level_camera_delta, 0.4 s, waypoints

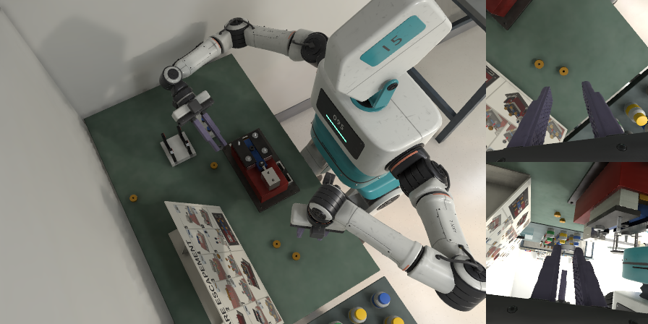R -88 1124 585, 58 42 -70, 77 1 64, 18. L 169 1071 284, 0 100 0, 99 0 -14, 45. Base. Camera 2118, -1 91 42, 100 1 0

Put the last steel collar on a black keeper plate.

R546514535499492498482 L500500500500500500500 B500500500
